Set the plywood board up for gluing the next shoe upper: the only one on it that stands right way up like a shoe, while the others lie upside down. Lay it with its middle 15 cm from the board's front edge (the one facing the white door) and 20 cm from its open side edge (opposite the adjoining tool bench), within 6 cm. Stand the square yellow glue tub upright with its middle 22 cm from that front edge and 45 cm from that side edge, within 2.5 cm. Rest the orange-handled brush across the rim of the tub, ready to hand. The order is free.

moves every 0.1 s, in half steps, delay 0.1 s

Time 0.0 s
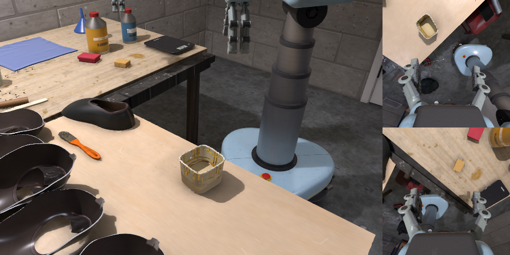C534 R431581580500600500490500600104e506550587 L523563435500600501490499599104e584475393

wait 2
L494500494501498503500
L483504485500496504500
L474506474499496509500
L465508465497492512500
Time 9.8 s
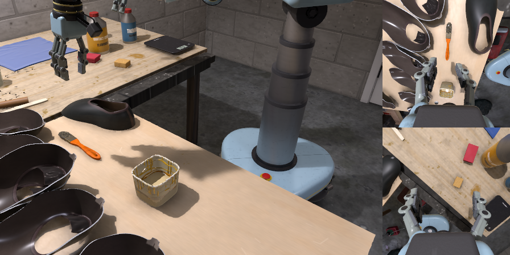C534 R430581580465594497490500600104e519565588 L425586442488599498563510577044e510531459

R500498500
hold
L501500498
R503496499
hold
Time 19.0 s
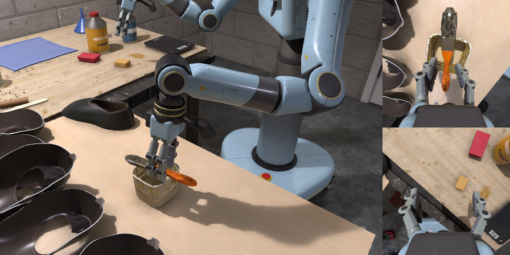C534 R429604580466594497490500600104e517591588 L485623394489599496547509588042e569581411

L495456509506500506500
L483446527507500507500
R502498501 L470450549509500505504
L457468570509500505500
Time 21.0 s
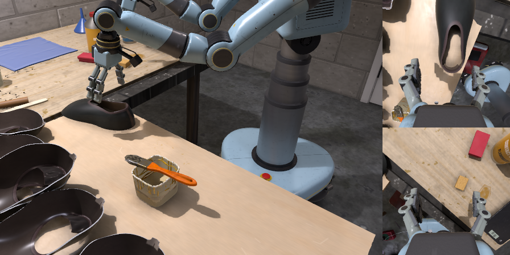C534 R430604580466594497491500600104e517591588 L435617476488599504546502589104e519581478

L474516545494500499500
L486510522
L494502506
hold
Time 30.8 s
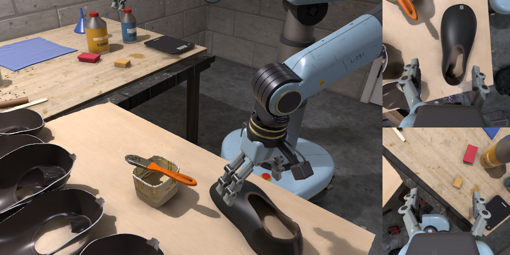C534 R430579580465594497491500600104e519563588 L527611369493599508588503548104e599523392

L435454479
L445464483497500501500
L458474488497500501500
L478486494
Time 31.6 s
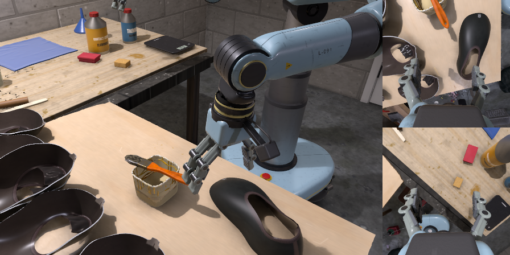C534 R430579580465594497491500600104e519563588 L514603365492600505588505548104e591534396

hold
hold
hold
hold
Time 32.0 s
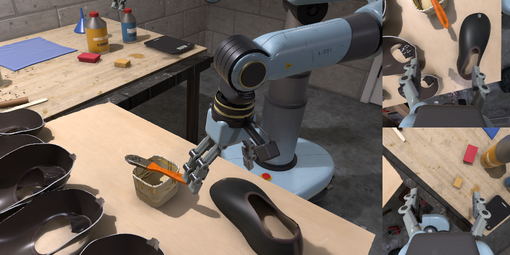C534 R430579580465594497491500600104e519563588 L514603365492600505588505548104e591534396

hold
hold
hold
hold
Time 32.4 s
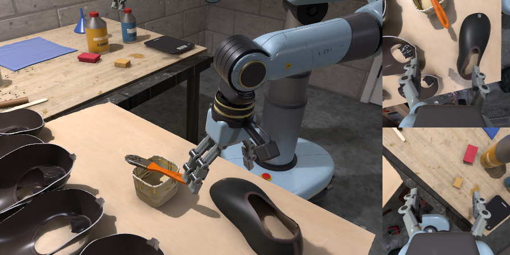C534 R430579580465594497491500600104e519563588 L514603365492600505588505548104e591534395

done
